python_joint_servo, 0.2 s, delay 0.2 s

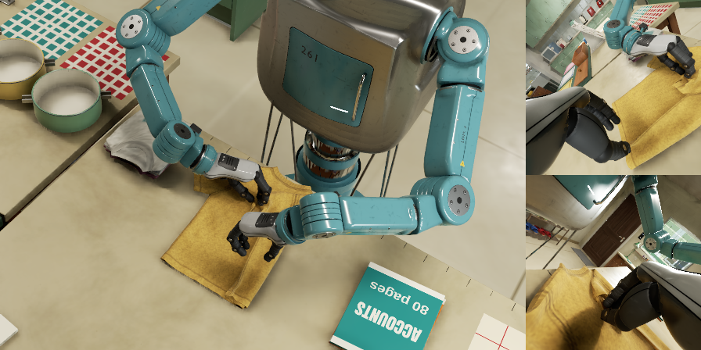R joints 55 33 -71 94 113 -56 -77, 375 -8 807, -15 40 -91, -31 85 42, 6, tips 14 36 124, 20 54 125, 4 60 126. L joints 64 25 -43 83 76 -82 -40, 548 100 902, 0 0 -100, -18 98 0, 31, tips 15 -24 125, 21 -70 126, 4 -70 125. Torso joints 265. Base. Camera 1328 477 2166, -57 -29 -77, -54 84 9
right.servo_j([0.957, 0.582, -1.238, 1.632, 1.978, -0.983, -1.345])
right.gripper.move(0.006)
right.move_thumb(0.014, 0.036, 0.124)
right.move_index(0.020, 0.054, 0.125)
right.move_middle(0.004, 0.060, 0.126)
left.servo_j([1.108, 0.433, -0.755, 1.449, 1.329, -1.437, -0.691])
left.gripper.move(0.031)
left.move_thumb(0.015, -0.024, 0.125)
left.move_index(0.021, -0.070, 0.126)
left.move_middle(0.004, -0.070, 0.125)
torso.move(0.265)
base.move(0.000, 0.000, 0.000)

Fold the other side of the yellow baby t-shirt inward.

right.servo_j([0.964, 0.628, -1.222, 1.655, 1.982, -1.000, -1.343])
right.gripper.move(0.032)
right.move_thumb(0.015, 0.023, 0.125)
right.move_index(0.021, 0.070, 0.126)
right.move_middle(0.004, 0.070, 0.125)
left.gripper.move(0.032)
